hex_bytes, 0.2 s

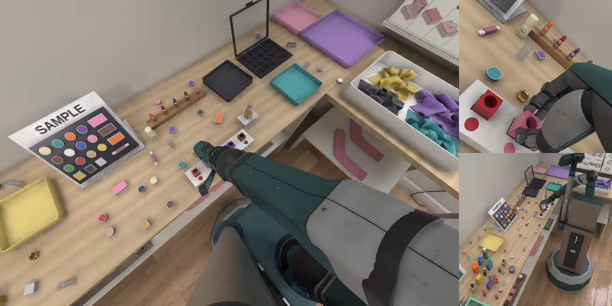R -83 549 184, -5 100 0, -62 -3 78, 20, tips 15 27 124, 21 61 126, 4 62 125. Base. Head 52 69. Camera 606, 0 93 36, 100 0 0

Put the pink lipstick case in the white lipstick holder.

7F0815829800800800F1E800800800800800800800800800800800800800800
